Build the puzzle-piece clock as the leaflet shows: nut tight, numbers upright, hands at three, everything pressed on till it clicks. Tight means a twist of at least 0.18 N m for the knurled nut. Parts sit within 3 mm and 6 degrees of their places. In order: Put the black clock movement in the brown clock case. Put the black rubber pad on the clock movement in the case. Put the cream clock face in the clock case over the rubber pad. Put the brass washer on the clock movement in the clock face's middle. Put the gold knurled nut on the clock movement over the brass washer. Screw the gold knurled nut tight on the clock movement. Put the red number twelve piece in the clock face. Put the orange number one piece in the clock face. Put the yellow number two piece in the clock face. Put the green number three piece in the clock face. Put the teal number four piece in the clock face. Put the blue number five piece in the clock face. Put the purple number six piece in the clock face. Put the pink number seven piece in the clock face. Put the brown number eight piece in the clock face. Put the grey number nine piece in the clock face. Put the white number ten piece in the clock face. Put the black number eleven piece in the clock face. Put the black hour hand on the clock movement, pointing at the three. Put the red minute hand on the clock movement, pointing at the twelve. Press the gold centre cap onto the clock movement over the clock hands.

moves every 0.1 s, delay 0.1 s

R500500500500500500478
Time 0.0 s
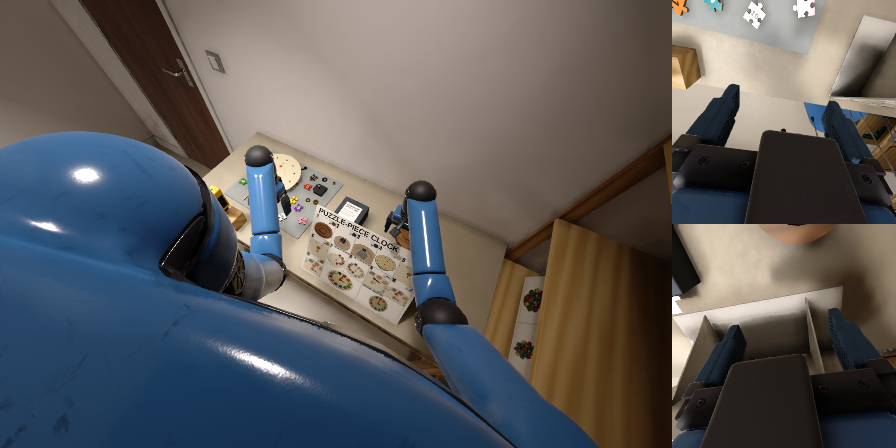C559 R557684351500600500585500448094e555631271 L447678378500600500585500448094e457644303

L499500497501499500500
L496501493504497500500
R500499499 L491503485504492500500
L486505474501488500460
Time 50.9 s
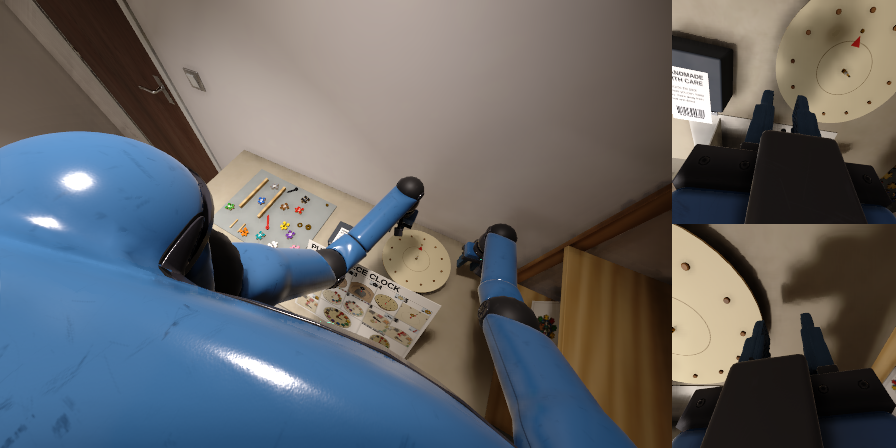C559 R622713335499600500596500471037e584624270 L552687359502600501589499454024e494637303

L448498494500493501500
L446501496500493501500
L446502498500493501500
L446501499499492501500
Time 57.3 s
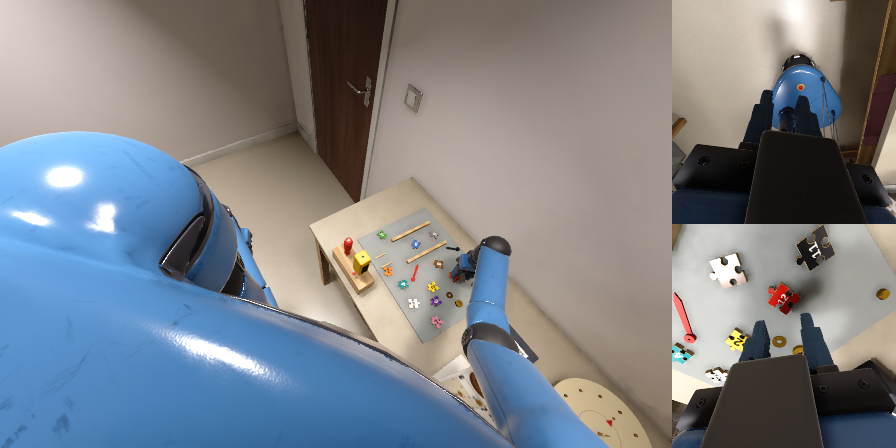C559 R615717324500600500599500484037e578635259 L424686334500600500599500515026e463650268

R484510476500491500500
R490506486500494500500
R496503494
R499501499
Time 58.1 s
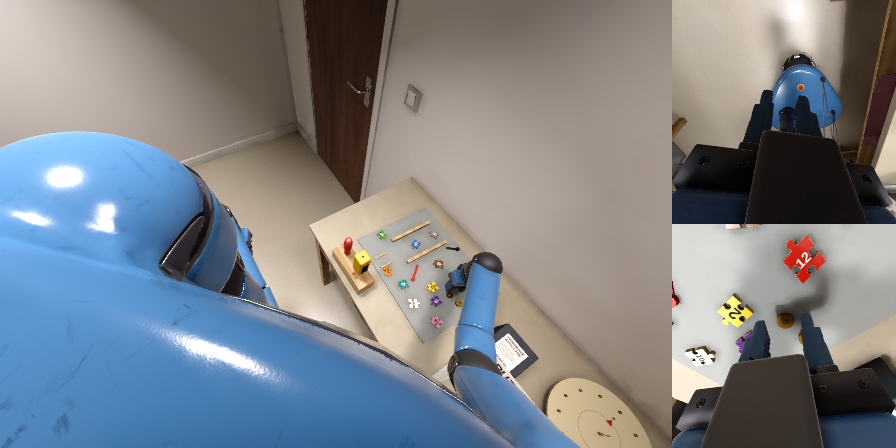C559 R609720315500600500600500497037e571642247 L424686334500600500599500515026e463650268

R499514492
R499517496
R500516498
R501511500
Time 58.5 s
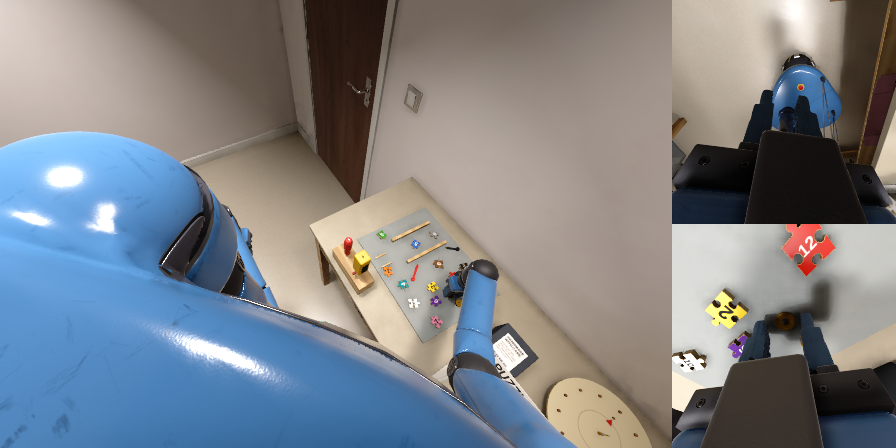C559 R609727312500600500600500497037e570643246 L424686335500600500599500515026e463650268

R500505500
R499502500500500500484
hold
R500500500
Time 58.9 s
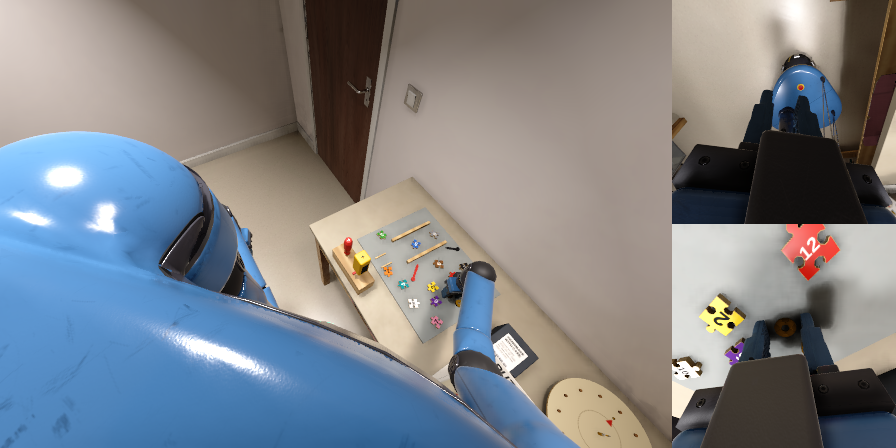C559 R609730312500600500600500497037e571643247 L424686335500600500599500515026e463650268

hold
hold
hold
hold
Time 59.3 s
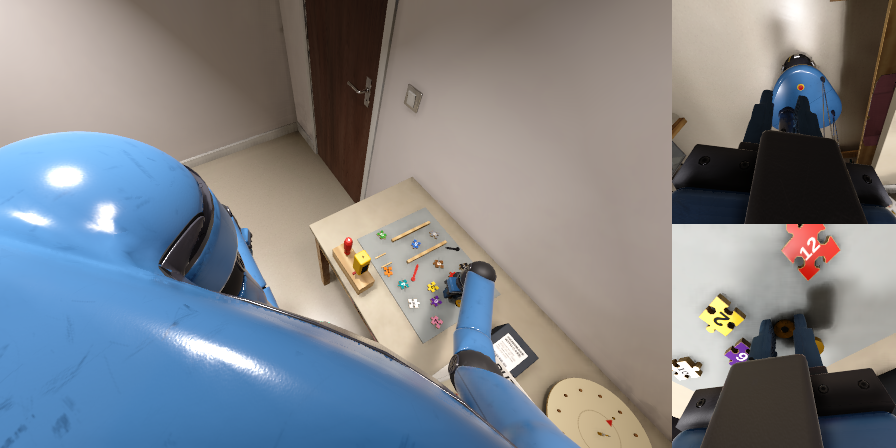C559 R609730312500600500600500497023e571642247 L424686335500600500599500515026e463650268

R500493500
R500485500
R501474499
R505465499
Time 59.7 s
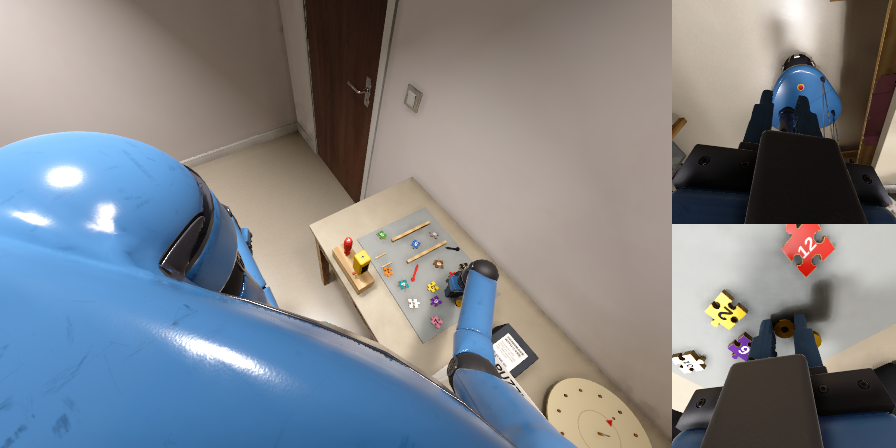C559 R609725312500600500600500497023e570643246 L424686335500600500599500515026e463650268

R517470498500502500500
R530480497499504500500
R543490497499505501500
R551497496500506501500
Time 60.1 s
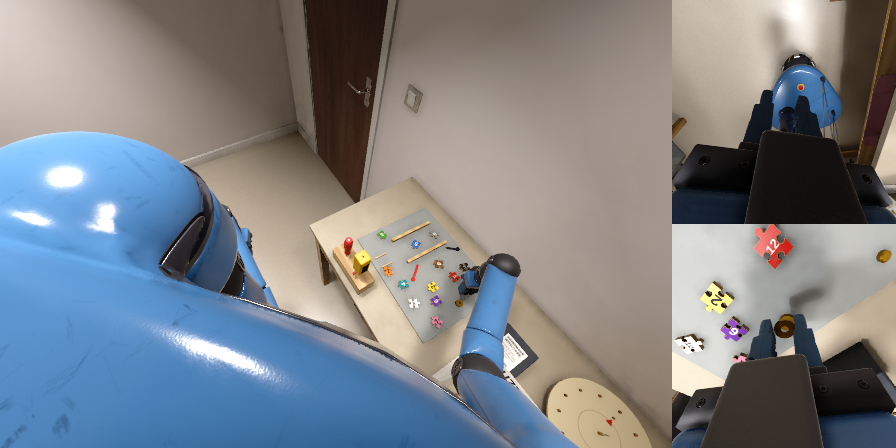C559 R619714311500600500600500493023e573643246 L424686335500600500599500515026e463650269

R552499491500507500500
R549500483500508499500
R544500472500508499500
R538499464500508499500
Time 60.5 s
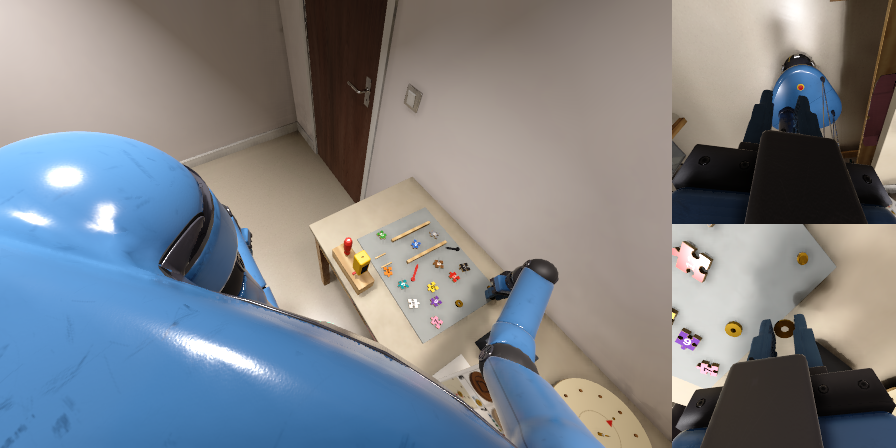C559 R641714305499600500598501481023e585637250 L424686334500600500599500515026e462650268

R536499460500509500500
R535499459500509500500
R536499459500509499500
R536499459499509499500
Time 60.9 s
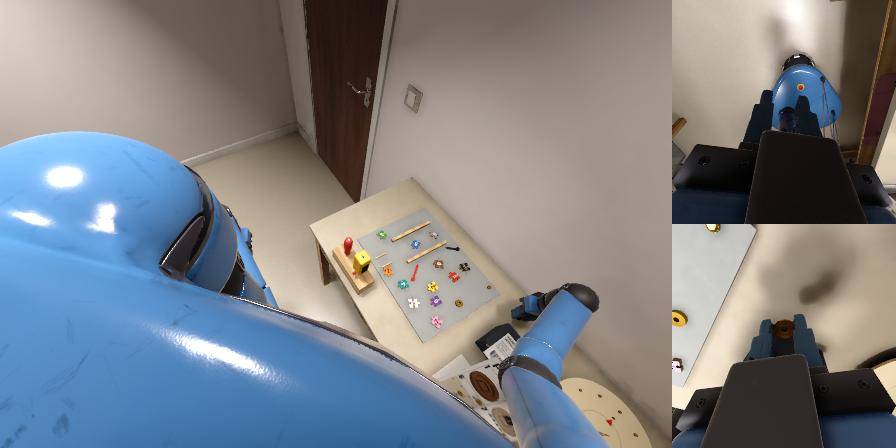C559 R657713288499600500595501468023e592636244 L424686335500600500599500515026e463650268

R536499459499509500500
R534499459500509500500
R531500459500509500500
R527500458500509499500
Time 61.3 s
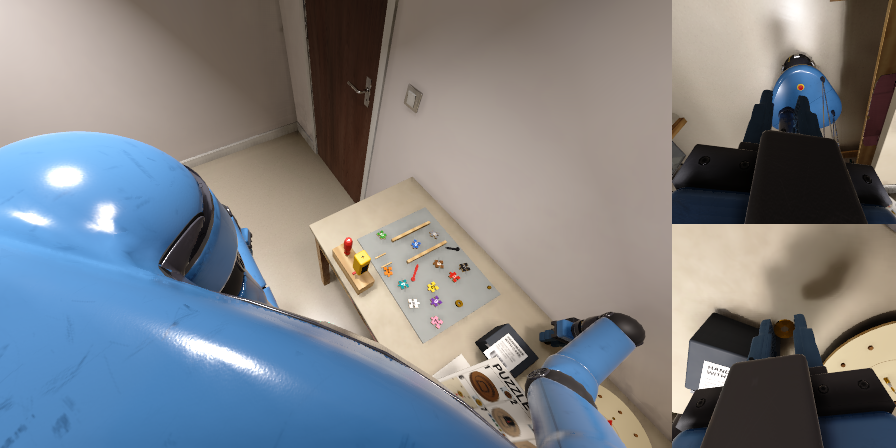C559 R672713269499600500590501455023e601633238 L424686335500600500599500515026e462650268

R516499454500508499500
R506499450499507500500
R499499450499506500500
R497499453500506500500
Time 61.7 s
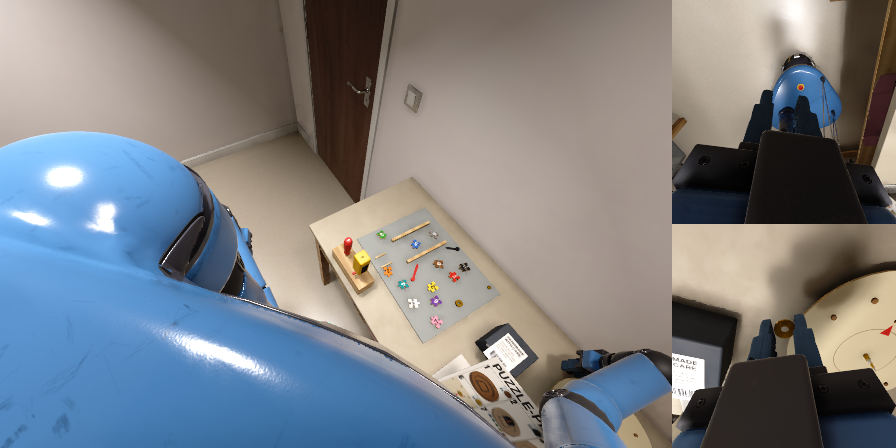C559 R678713248499600500584500445023e604633230 L424686335500600500599500515026e462650268

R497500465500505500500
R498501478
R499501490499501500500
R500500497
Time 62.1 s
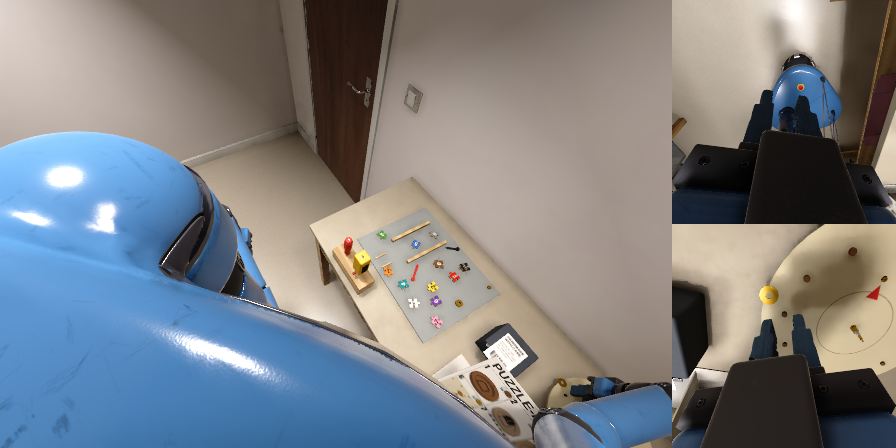C559 R677713234500600500580501440021e601636223 L424686335500600500599500515026e463650269

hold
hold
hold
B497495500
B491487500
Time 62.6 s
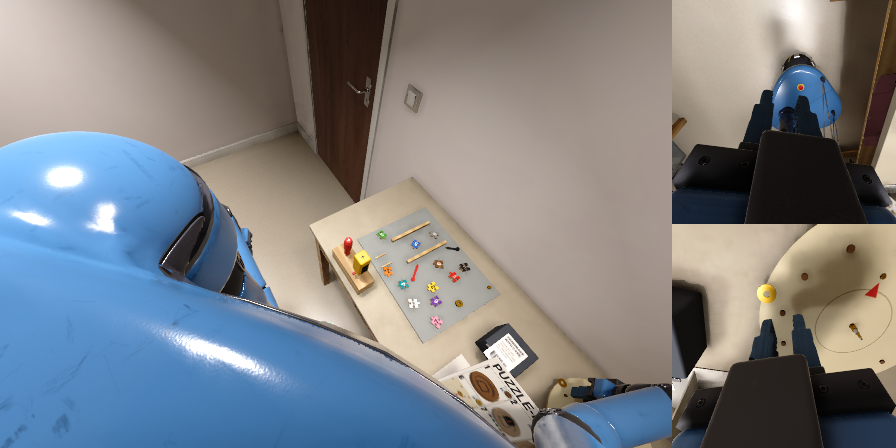C559 R677713234500600500580500440021e600636223 L424686335500600500599500515026e463650268

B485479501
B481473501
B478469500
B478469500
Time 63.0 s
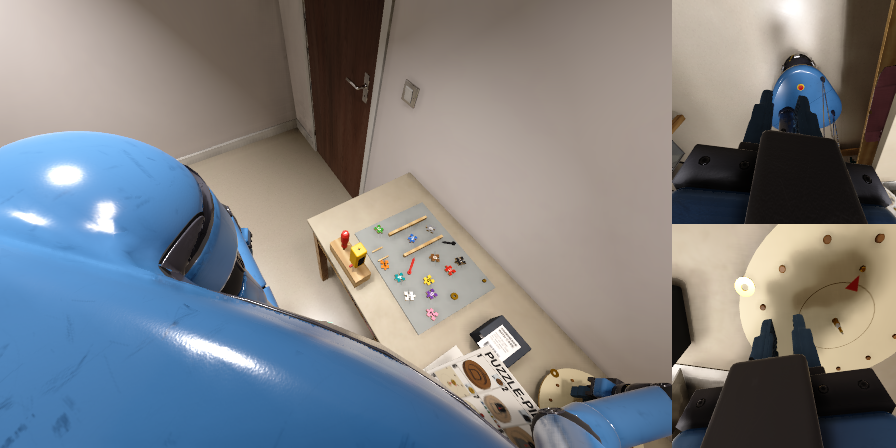C559 R678713233500600499580500440021e601636221 L424686334500600500599500515026e463650267

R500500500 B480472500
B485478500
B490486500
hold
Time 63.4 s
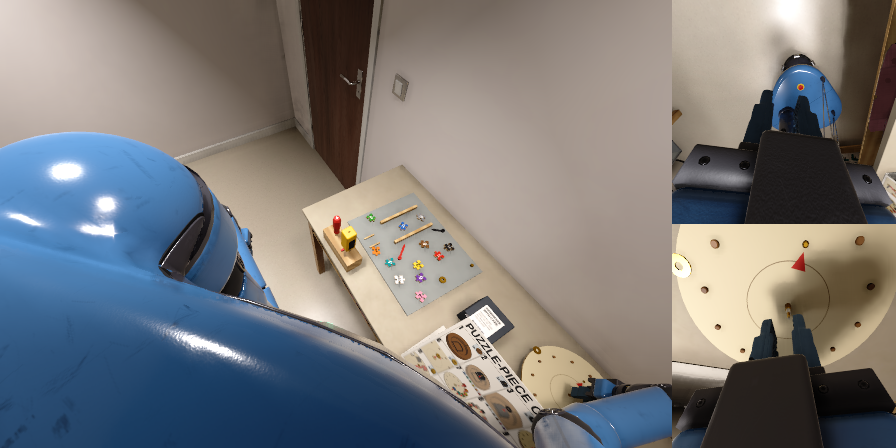C559 R677714235499600500580501440021e600637225 L424685335500600501599500515026e462650270

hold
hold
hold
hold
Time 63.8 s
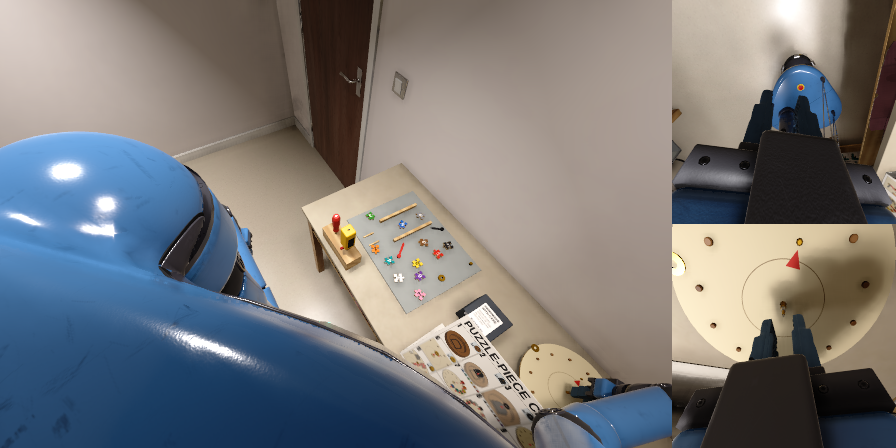C559 R677713234500600500580500440021e601636222 L424686334500600500599500515026e463650268

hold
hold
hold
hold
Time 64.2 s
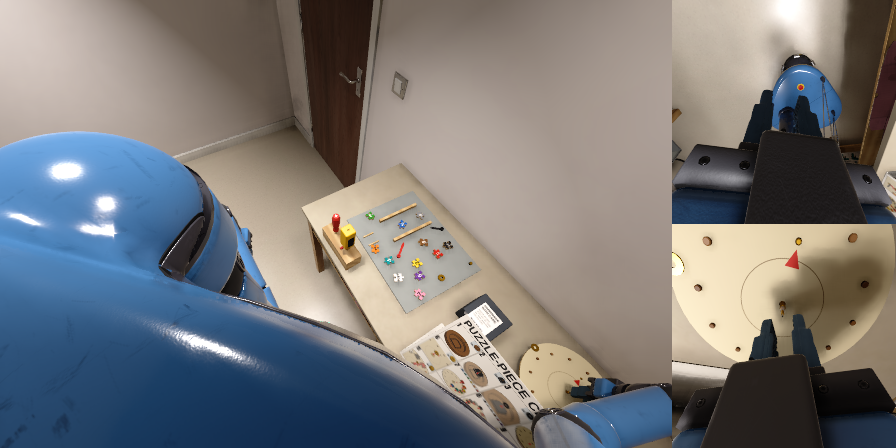C559 R677713234500600500580500440021e600636223 L424686335500600500599500515026e462650269

hold
R498500506500496500500
R496500512500490500516
R493501523500481500500
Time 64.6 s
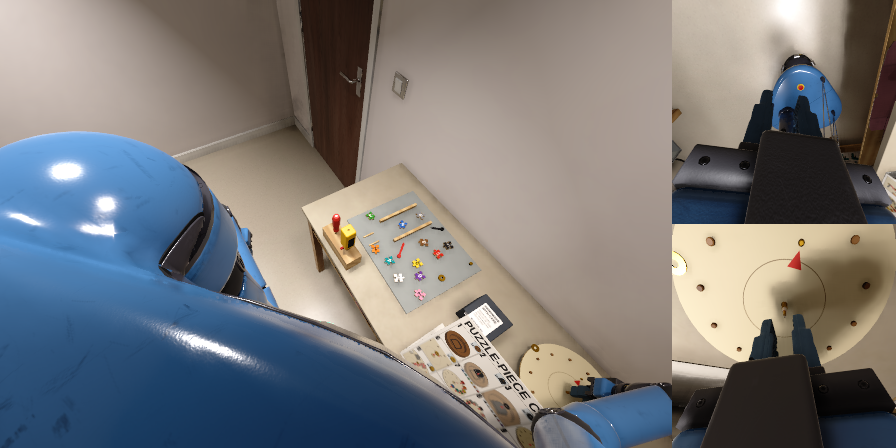C559 R677713235500600500582500442021e600636223 L424686334500600500599500515026e463650268

R490501533500474500500
R486500539500470500500
R484500542500468500500
R485500541500469500500
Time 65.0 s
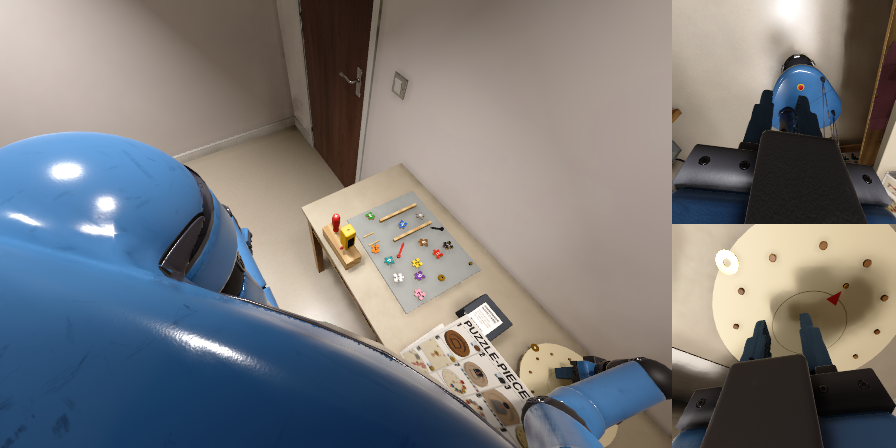C559 R673714249500600500597500475037e597638228 L424686335500600500599500515026e462650269

R488499537501472500500
R492502527501479500500
R496505517500487500500
R498504508500494500500
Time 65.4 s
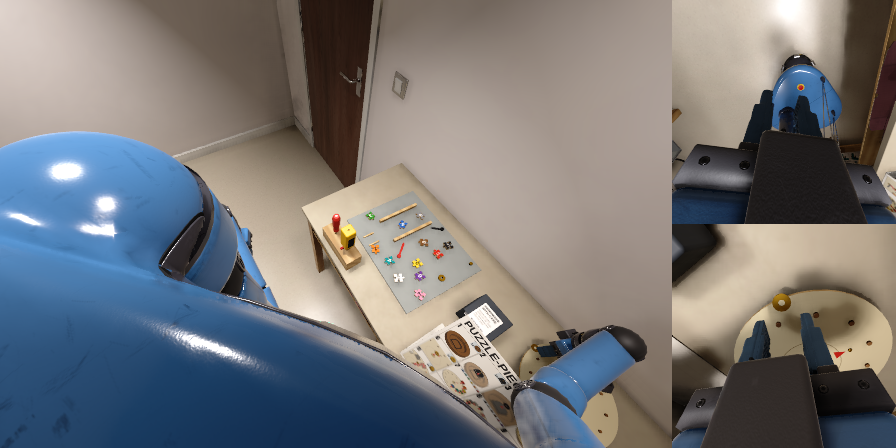C559 R667714264500600500599500517037e596637234 L424686334500600500599500515026e463650268

hold
hold
hold
hold
R500508499
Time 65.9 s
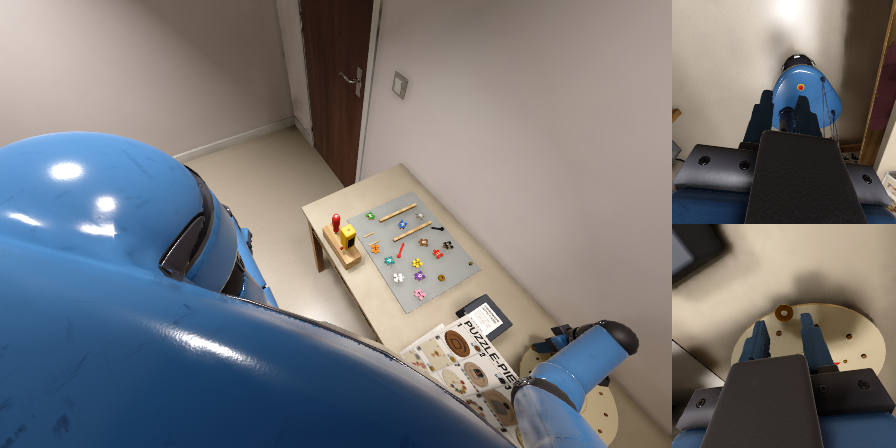C559 R667715267500600500597500522037e596637235 L424686335500600500599500515026e463650268

R500517498501499501500
R500520498
R500518499500500500500
R500511500
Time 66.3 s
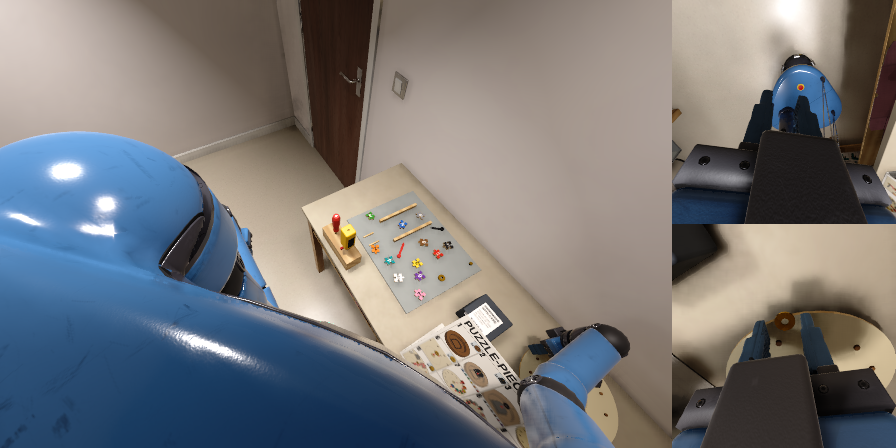C559 R667722266499600500597501523037e598635236 L424686335500600500599500515026e463650268

R501503500500500499484
R500500500
R499501500
hold
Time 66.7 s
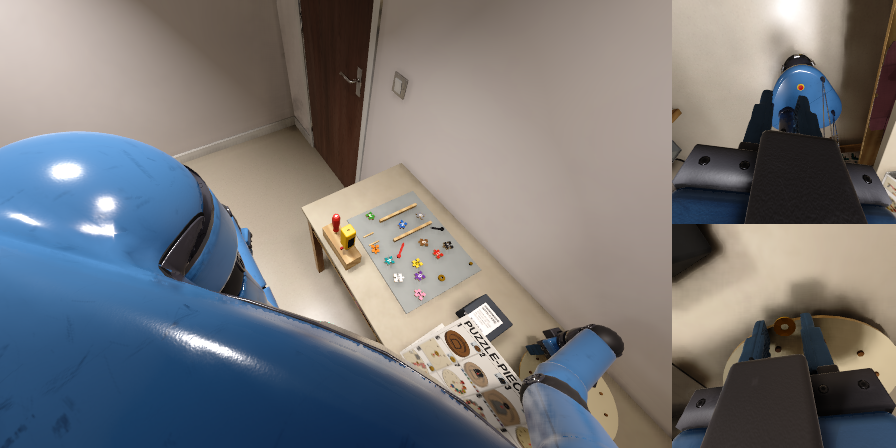C559 R667724266500600500597500523037e599635236 L424686335500600500599500515026e463650268

hold
hold
hold
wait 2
R500491500
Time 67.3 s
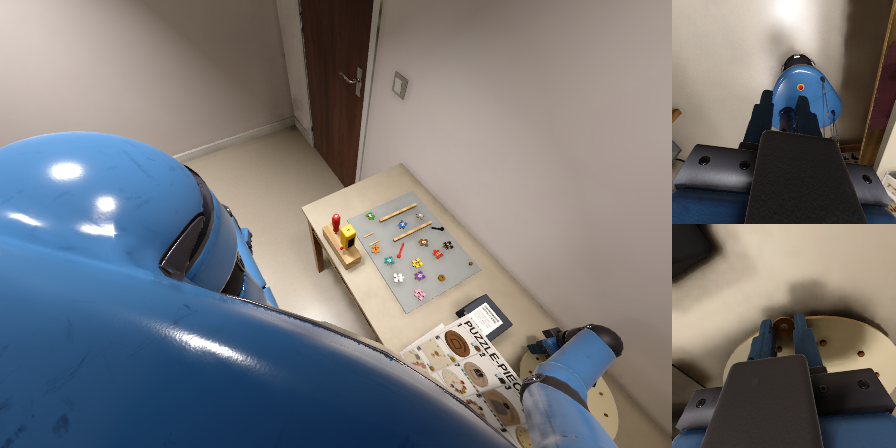C559 R667724266500600500597500523023e599635236 L424686335500600500599500515026e463650268

R500482500
R502476495500502500500
R504475487500505501500
R509483477500510501500
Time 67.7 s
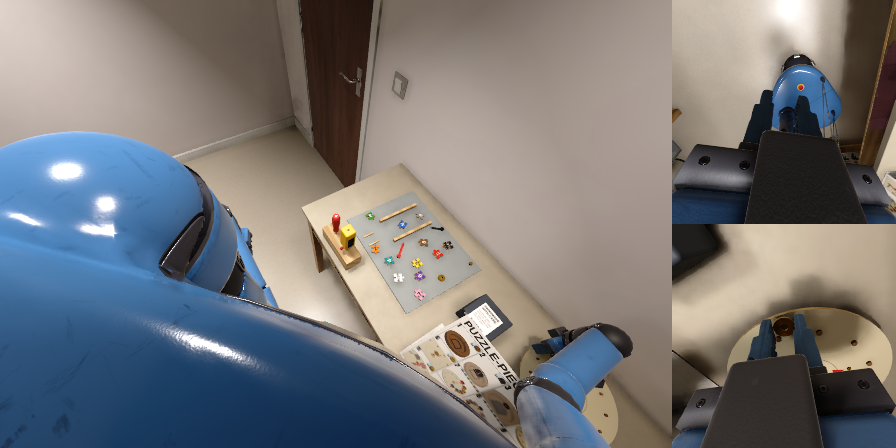C559 R667718265500600500598500522023e596637234 L424686335500600500599500515026e463650268

R513495468500513500500
R516500461500515500500
R517501458500516500500
R515500460499516500500
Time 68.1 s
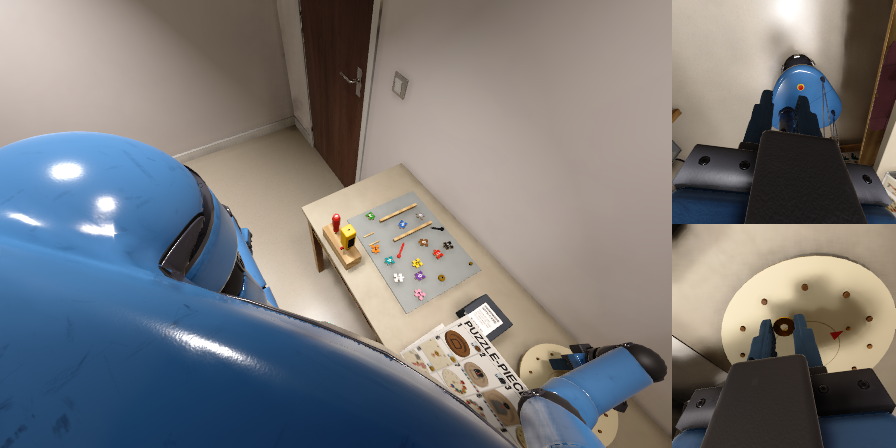C559 R672713252500600501600500504023e598637229 L424686335500600500599500515026e463650268

R513500466499515500500
R510501476500511500500
R505502485500506500500
R502501493
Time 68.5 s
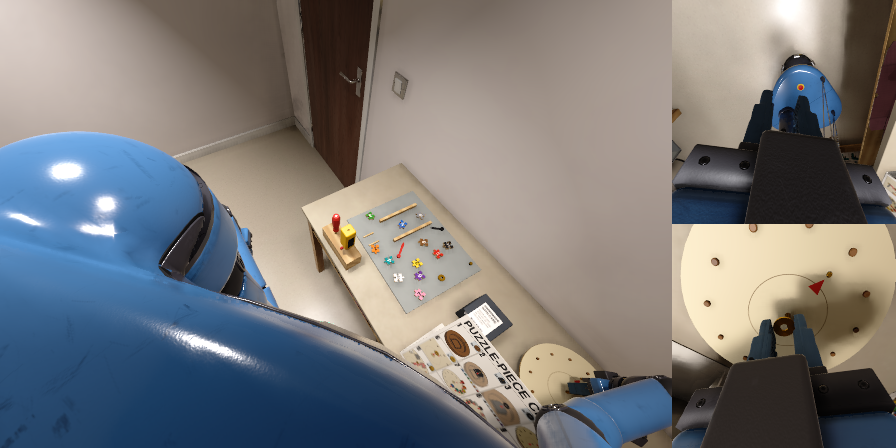C559 R678714237499600501598501482023e602635224 L424686335500600500599500515026e463650269

hold
hold
hold
R499505501
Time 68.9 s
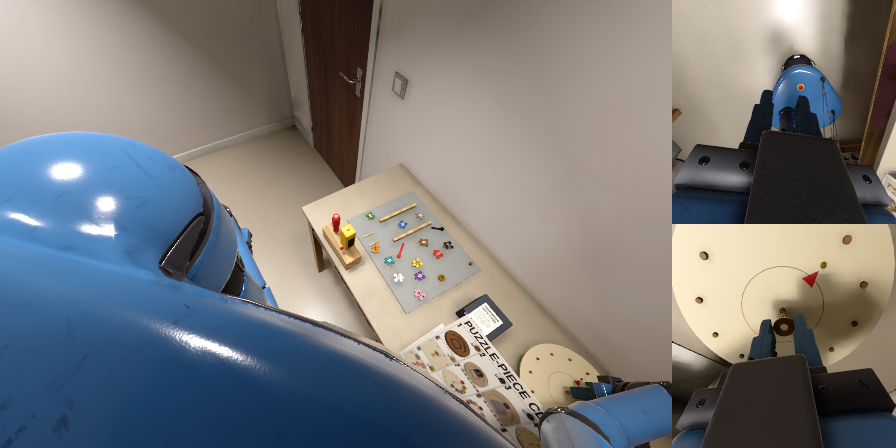C559 R679714235499600500598501480023e603635223 L424686335500600500599500515026e463650268

R498511501
R499516501
R499517501
R499515500
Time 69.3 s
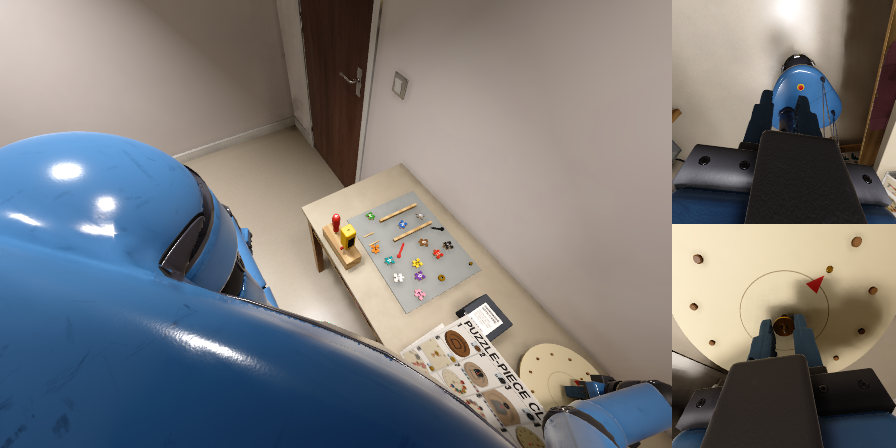C559 R678720236499600500598501480023e604634224 L424686335500600500599500515026e463650268

R499511500500501499500
R499507500
R499505500500500500500
hold
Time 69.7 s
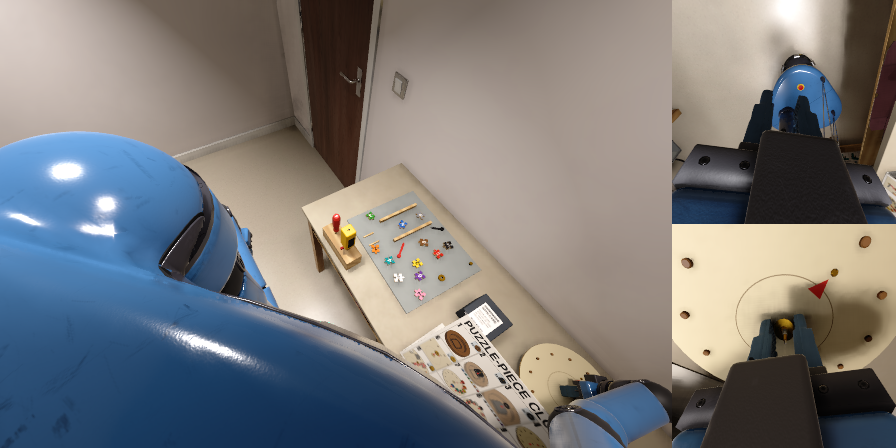C559 R679723236501600500598499479023e606633224 L424686335500600500599500515026e463650268

hold
R499500500500500500513
R499500500
hold
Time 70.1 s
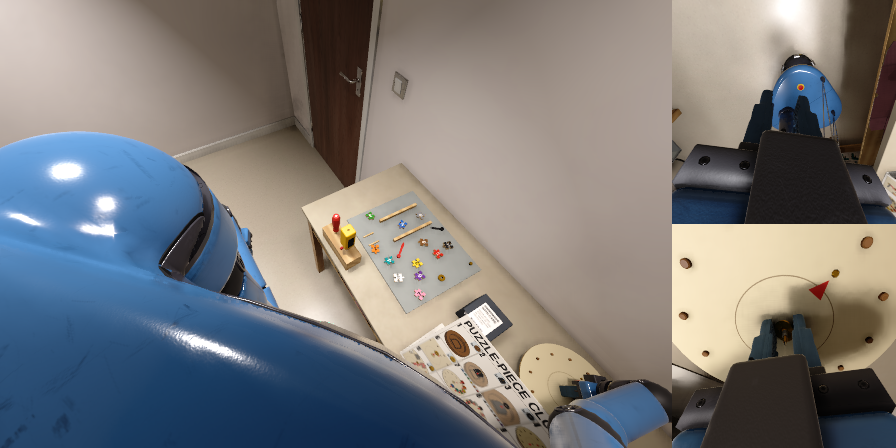C559 R678724236500600500598500480021e606633224 L424686335500600500599500515026e462650268

hold
hold
hold
hold
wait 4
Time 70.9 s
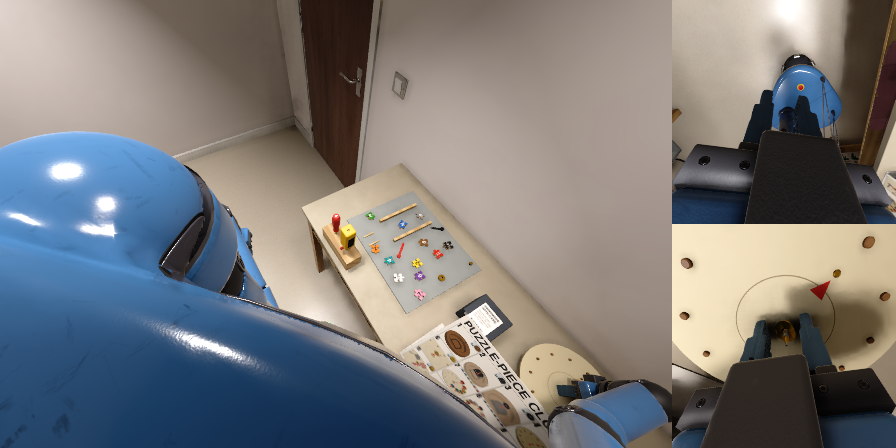C559 R678724236500600500598500480035e606633224 L424686335500600500599500515026e463650268

R501500500
hold
hold
hold
R499496500
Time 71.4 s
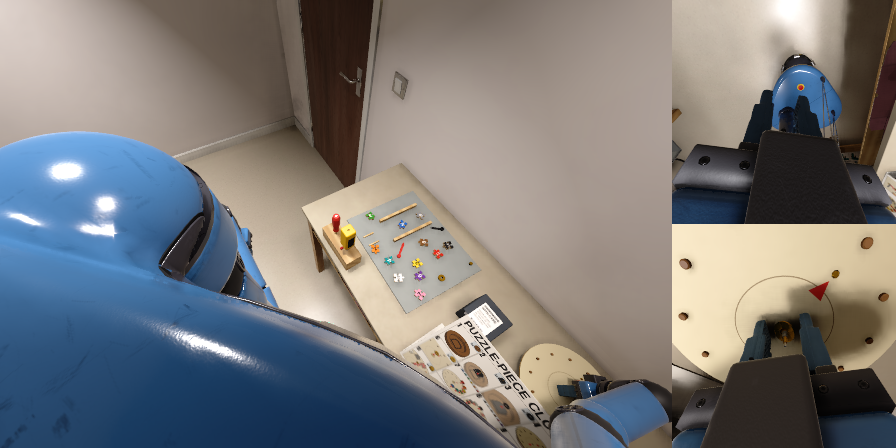C559 R678724236500600500598500480035e606632224 L424686335500600500599500515026e463650268

R499492500
R500488500500503501500
R501486500500507500500
R500491500500510500500
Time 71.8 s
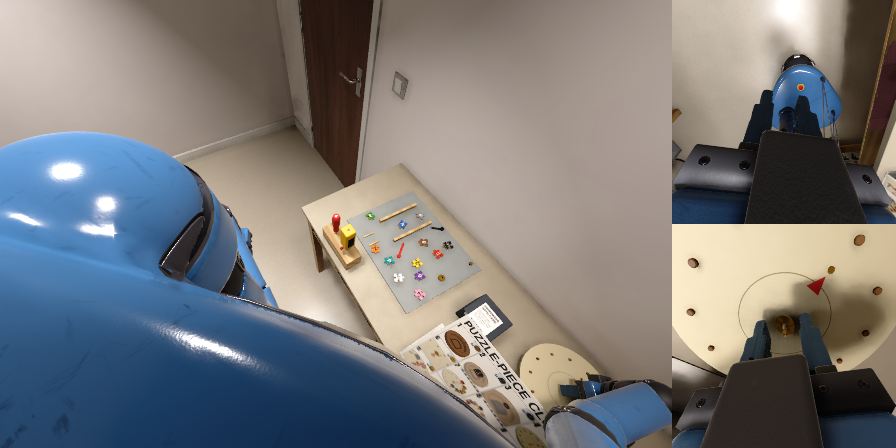C559 R678720236500600500597500476035e605634224 L424686335500600500599500515026e463650268

R499498501500511500500
R500500501500509500500
R500500500500507500500
R500500500500504500500
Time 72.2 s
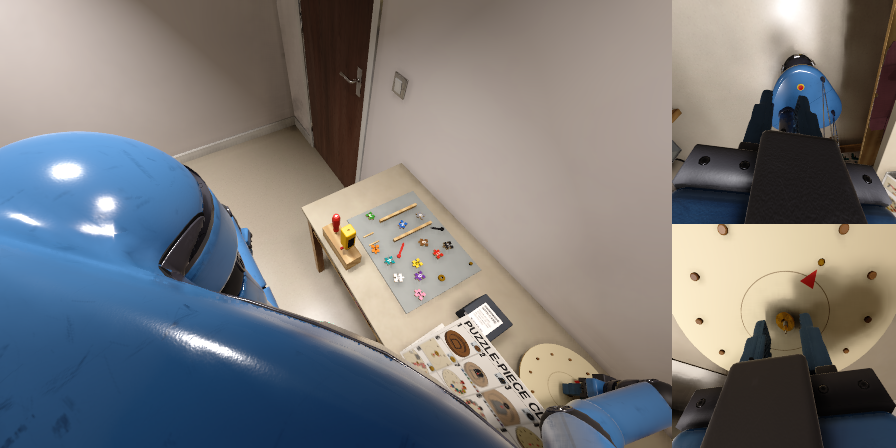C559 R678719236500600500593500462035e603634224 L424686335500600500599500515026e463650268

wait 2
R500499500500500500477
hold
R500500500
hold
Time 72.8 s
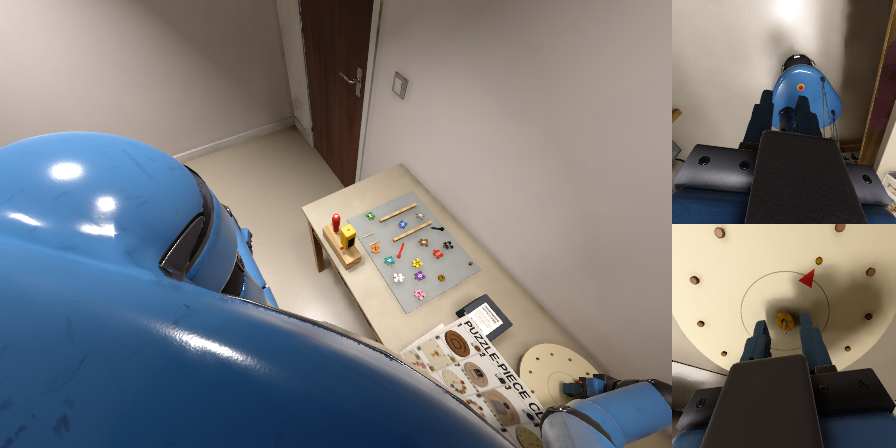C559 R678718236500600500592500460035e603634224 L424686335500600500599500515026e463650268

hold
hold
hold
R500501500
R500502500
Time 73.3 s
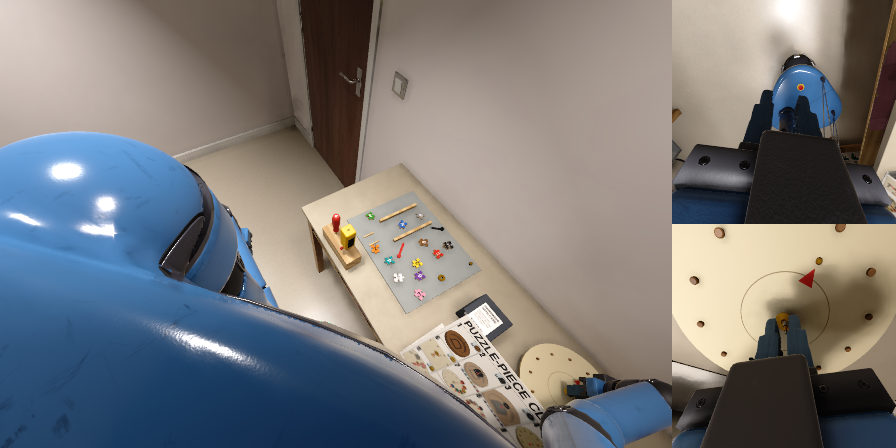C559 R678719236500600500592500460012e603634224 L424686335500600500599500515026e463650268

R500503500
R500504500
R500504500
R500503500
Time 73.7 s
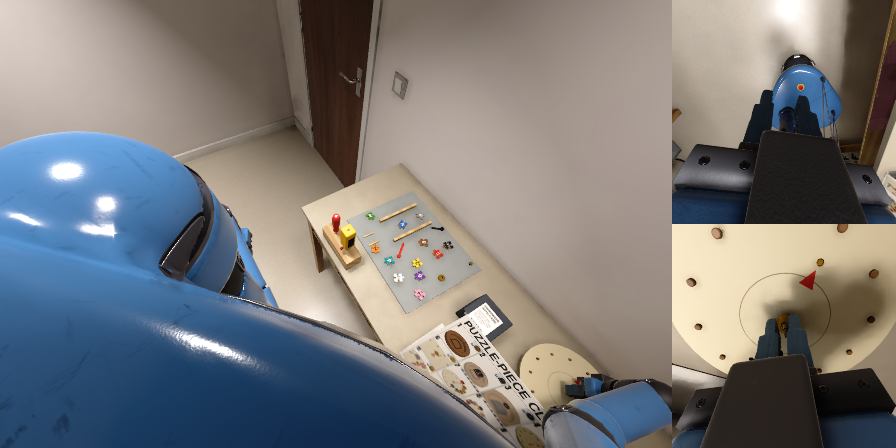C559 R678720236500600500592500460012e604634224 L424686335500600500599500515026e463650268

hold
R500500499
R501500499
hold
R501500500
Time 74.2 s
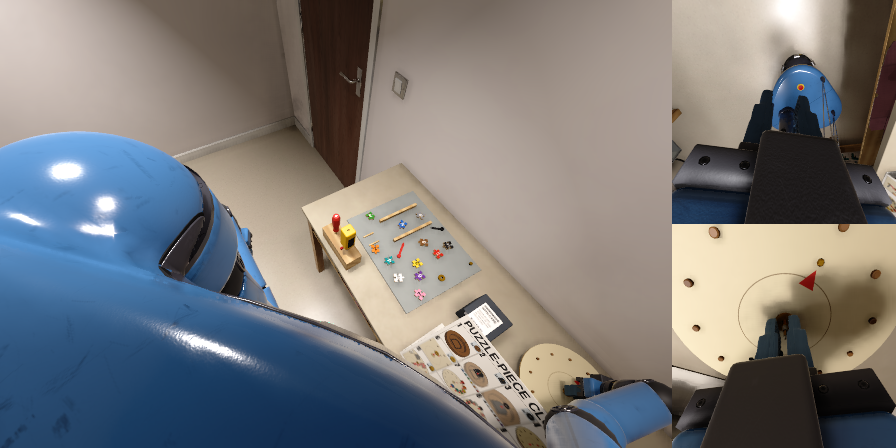C559 R678721236500600500592500460012e605633224 L424686335500600500599500515026e463650268

hold
hold
hold
R500493499
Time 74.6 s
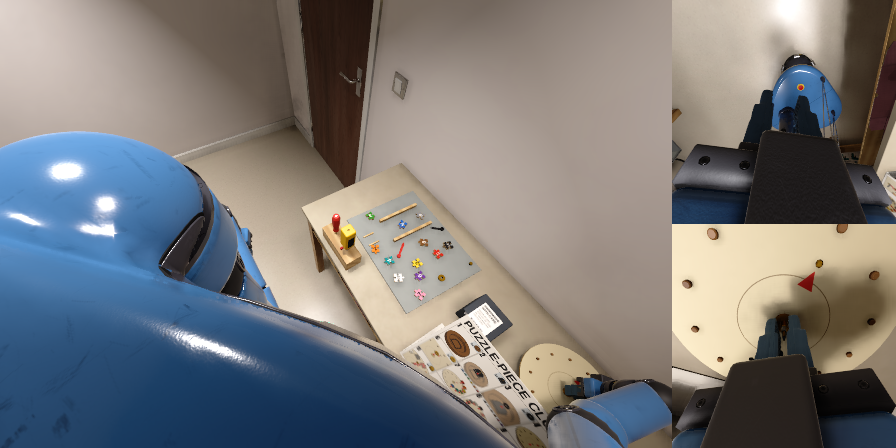C559 R679721236500600500592500460012e605633224 L424686335500600500599500515026e463650268

R500484500
R500473501
R498465505
R493469515
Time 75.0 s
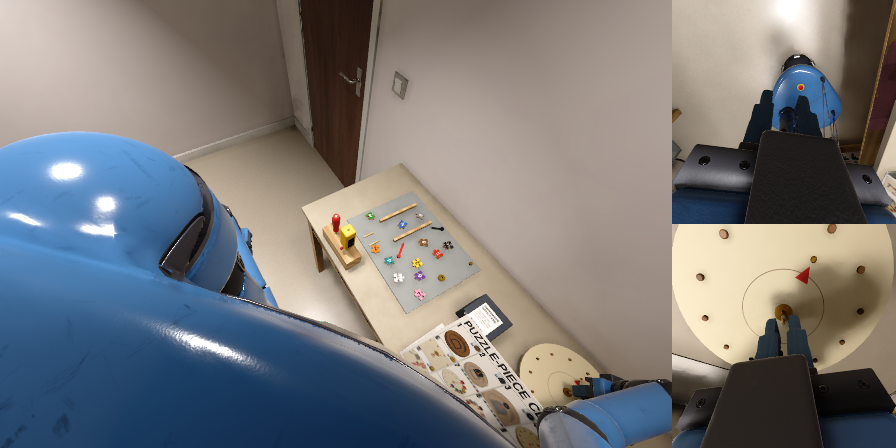C559 R679712236500600500592500460012e602635224 L424686335500600500599500515026e462650268

R486480526
R482490537
R479498544500500501527
R477502548
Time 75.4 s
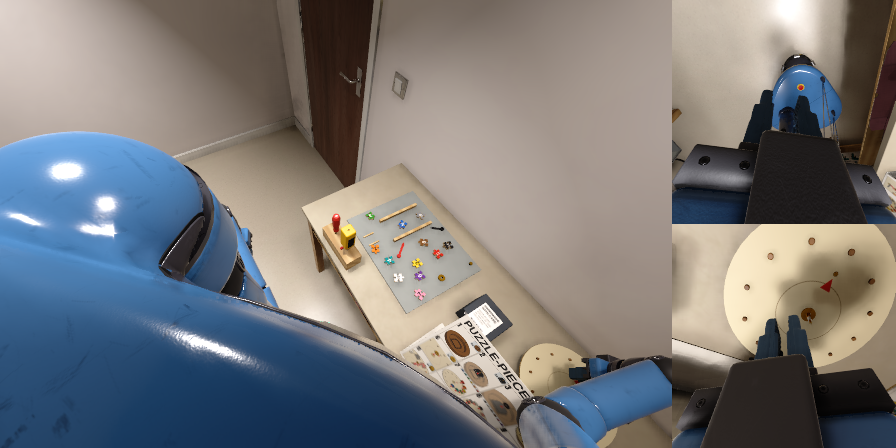C559 R673704249500600500592500460012e596638227 L424686335500600500599500515026e463650268

R475502549
R475501548
R476501547
R475500547
